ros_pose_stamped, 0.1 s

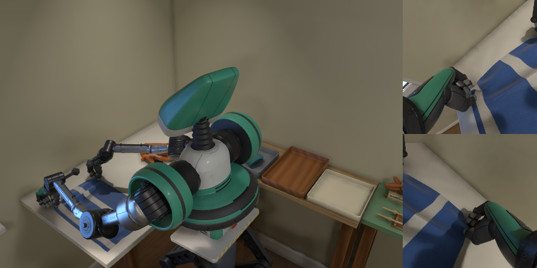R 692 -24 14, 0 0 -100, 100 7 0, 14, tips 15 34 124, 21 62 125, 4 63 125, -12 58 122, -27 60 109. L 690 206 14, 1 0 -100, -100 5 -1, 12, tips 15 -32 123, 20 -59 125, 4 -60 125, -12 -55 122, -28 -57 110. Base. Camera -534 752 1072, 52 -68 -51, -80 -60 0
right_pose: {position: {x: 0.6924, y: -0.0243, z: 0.0145}, orientation: {x: -0.682, y: -0.731, z: 0.000, w: 0.000}}
right_gripper: {position: 0.0143}
right_thumb: {thumb_x: 0.0150, thumb_y: 0.0336, thumb_z: 0.1235}
right_index: {index_x: 0.0207, index_y: 0.0625, index_z: 0.1250}
right_middle: {middle_x: 0.0043, middle_y: 0.0632, middle_z: 0.1252}
right_ring: {ring_x: -0.0124, ring_y: 0.0584, ring_z: 0.1218}
right_little: {little_x: -0.0275, little_y: 0.0605, little_z: 0.1094}
left_pose: {position: {x: 0.6904, y: 0.2064, z: 0.0139}, orientation: {x: -0.688, y: 0.726, z: -0.003, w: 0.003}}
left_gripper: {position: 0.0123}
left_thumb: {thumb_x: 0.0154, thumb_y: -0.0324, thumb_z: 0.1230}
left_index: {index_x: 0.0205, index_y: -0.0591, index_z: 0.1247}
left_middle: {middle_x: 0.0038, middle_y: -0.0605, middle_z: 0.1246}
left_ring: {ring_x: -0.0121, ring_y: -0.0554, ring_z: 0.1217}
left_little: {little_x: -0.0277, little_y: -0.0574, little_z: 0.1096}
base: {forward: 0.0000, left: 0.0000, turn_left: 0.000}

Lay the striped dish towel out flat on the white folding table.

right_pose: {position: {x: 0.6922, y: -0.0255, z: 0.0100}, orientation: {x: -0.683, y: -0.731, z: 0.002, w: 0.001}}
right_gripper: {position: 0.0168}
right_thumb: {thumb_x: 0.0153, thumb_y: 0.0309, thumb_z: 0.1239}
right_index: {index_x: 0.0216, index_y: 0.0621, index_z: 0.1249}
right_middle: {middle_x: 0.0043, middle_y: 0.0622, middle_z: 0.1250}
right_ring: {ring_x: -0.0124, ring_y: 0.0562, ring_z: 0.1218}
right_little: {little_x: -0.0275, little_y: 0.0584, little_z: 0.1094}
left_pose: {position: {x: 0.6898, y: 0.2069, z: 0.0087}, orientation: {x: -0.688, y: 0.726, z: 0.000, w: 0.001}}
left_gripper: {position: 0.0160}
left_thumb: {thumb_x: 0.0147, thumb_y: -0.0289, thumb_z: 0.1239}
left_index: {index_x: 0.0205, index_y: -0.0594, index_z: 0.1248}
left_middle: {middle_x: 0.0038, middle_y: -0.0603, middle_z: 0.1246}
left_ring: {ring_x: -0.0121, ring_y: -0.0547, ring_z: 0.1217}
left_little: {little_x: -0.0277, little_y: -0.0567, little_z: 0.1096}
base: {forward: 0.0000, left: 0.0002, turn_left: 0.000}
